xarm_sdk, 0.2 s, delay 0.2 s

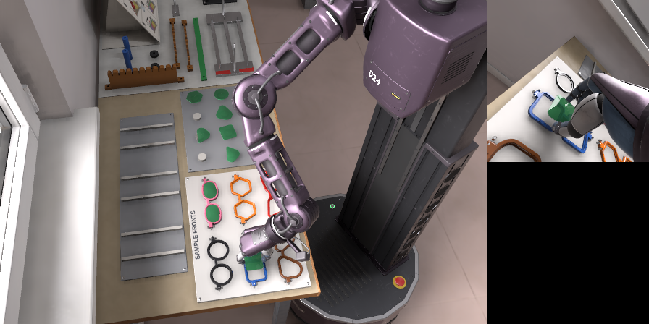R 467 40 31, 2 -1 -100, 91 -42 2, 25, tips 13 13 104, 12 65 105, 5 37 60, -8 34 53, -18 34 48. Base. Camera 761 428 1119, -32 -48 -82, -83 55 1
arm.set_servo_cartesian([467.2, 40.1, 30.9, 178.8, 0.3, 65.4])
arm.set_gripper_position(262)
arm.move_thumb(12.9, 13.5, 104.4)
arm.move_index(12.4, 65.0, 104.9)
arm.move_middle(5.1, 36.8, 59.6)
arm.move_ring(-8.2, 34.3, 53.3)
arm.move_little(-18.1, 33.6, 48.0)
base.move(0.0, 0.0, 0.0)

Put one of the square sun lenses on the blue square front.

arm.set_servo_cartesian([469.6, 57.7, 23.2, 178.8, 0.1, 65.4])
arm.set_gripper_position(106)
arm.move_thumb(12.9, 16.1, 103.6)
arm.move_index(12.6, 62.4, 104.7)
arm.move_middle(5.1, 36.8, 60.1)
arm.move_ring(-8.2, 34.4, 53.2)
arm.move_little(-18.0, 33.6, 47.9)
